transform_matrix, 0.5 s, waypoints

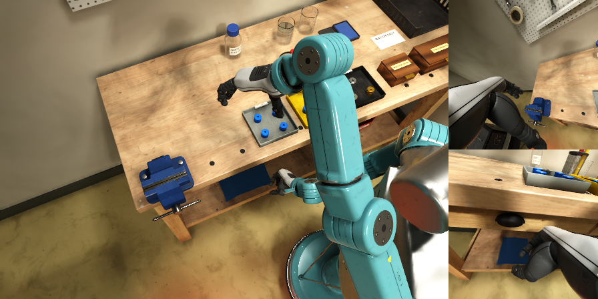R 425 -118 767, 39 30 -87, 35 -92 -16, 11, tips 15 28 124, 15 65 126, 6 44 74. L 509 -49 1363, 0 0 -100, -100 0 0, 96, tips 15 12 123, 21 -106 124, 4 -106 125. Camera 406 324 1919, 19 -41 -89, -93 -37 -3
right matrix: 0.852 0.352 0.388 0.425 0.243 -0.922 0.301 -0.118 0.463 -0.163 -0.871 0.767; gripper: 0.011; thumb: 0.015 0.028 0.124; index: 0.015 0.065 0.126; middle: 0.006 0.044 0.074
left matrix: 0.000 -1.000 0.001 0.509 -1.000 0.000 0.000 -0.049 0.000 -0.001 -1.000 1.363; gripper: 0.096; thumb: 0.015 0.012 0.123; index: 0.021 -0.106 0.124; middle: 0.004 -0.106 0.125

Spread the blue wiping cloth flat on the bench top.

right matrix: 0.977 0.058 0.205 0.386 0.042 -0.996 0.082 -0.232 0.209 -0.072 -0.975 0.607; thumb: 0.015 0.029 0.124; index: 0.015 0.064 0.126; middle: 0.006 0.043 0.074
left matrix: 0.000 -1.000 0.000 0.510 -1.000 0.000 0.000 -0.049 0.000 0.000 -1.000 1.362
